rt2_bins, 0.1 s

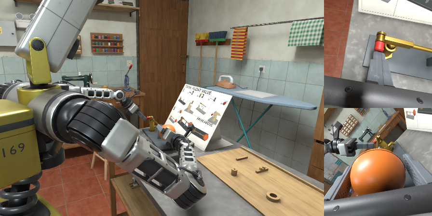R 588 -26 92, 53 85 0, 70 -44 -56, 88. L 680 201 90, 60 -36 -72, -52 -86 0, 0. Base. Camera -220 -601 472, 77 58 -26, 60 -80 1

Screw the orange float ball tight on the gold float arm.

0 129 128 128 105 92 130 50 128 128 128 128 128 128 254 128 128 128
